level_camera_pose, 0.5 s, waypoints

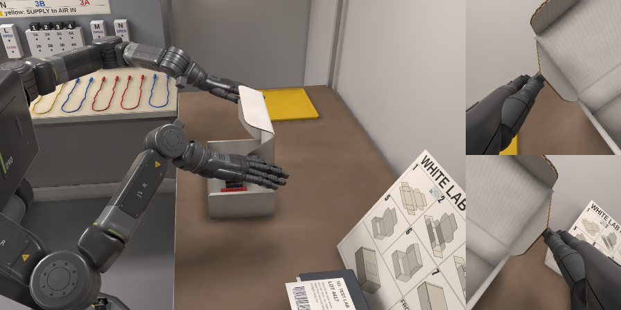R 11 585 721, 27 96 6, 95 -27 12, 32, tips 60 102 74, 27 143 97, 4 154 102, -17 143 100, -40 122 85. L -15 583 1098, 28 96 -2, -96 28 -1, 31, tips 60 -102 74, 27 -143 97, 4 -153 102, -17 -145 98, -40 -123 85. Base. Camera 720, -1 56 83, 100 1 0
R503646430527596506595473512032t500500500i500500500m500500500r500500500l500500500 L496646524528596498404528499031t500500500i500500500m500500500r500500500l500500500 B500500500

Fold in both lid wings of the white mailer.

R507647433524596517589472535033t503499499m500499500r499502496 L501646522526595486407529522034t504502499i499501500m499501501r500501500
